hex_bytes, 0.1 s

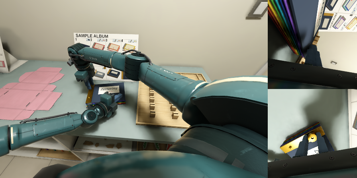R -254 425 469, 0 100 0, 16 0 99, 24. L -77 436 397, 49 27 83, 9 -96 26, 0. Base. Head -36 44. Camera 487, 0 70 72, 100 0 0

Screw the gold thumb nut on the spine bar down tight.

800800800800800800A84800800800800800800FFF800800800800800
